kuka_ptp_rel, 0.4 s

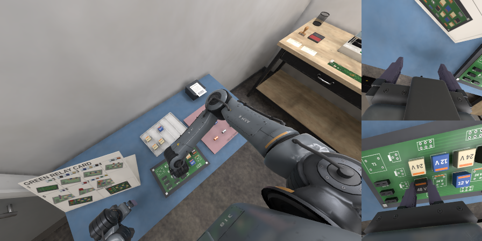R joints 64 18 -119 104 -59 -33 -4, 265 -75 897, 0 0 -100, -6 -100 0, 30. L joints -27 5 -5 124 14 -98 2, 276 250 960, 0 0 -100, 17 -99 0, 94. Torso joints 627. Base. Camera 209 -38 1739, 34 -27 -90, -61 -79 0

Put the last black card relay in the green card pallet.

R: GRIP(44.8)
